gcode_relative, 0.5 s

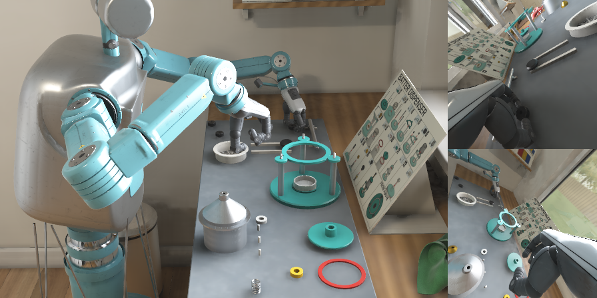R 450 -291 272, 0 0 -100, 77 64 0, 13, tips 17 27 106, 17 67 108, 6 43 74. L 596 369 7, 0 0 -100, -49 87 0, 12, tips 17 -26 106, 18 -62 106, 6 -43 71. Base. Camera 437 -1473 865, -3 89 -45, 100 2 -3

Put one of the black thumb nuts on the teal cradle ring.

T1 G91 G1 X0.0 Y0.0 Z0.0 A0.0 B0.0 C0.0 S13.4
T2 G91 G1 X-0.6 Y0.0 Z32.7 A0.0 B0.0 C0.0 S0.0
T2 M100 (thumb) 0.0 -3.8 -0.1
T2 M100 (index) 0.7 3.8 0.4
T2 M100 (middle) 0.1 -0.1 -5.1
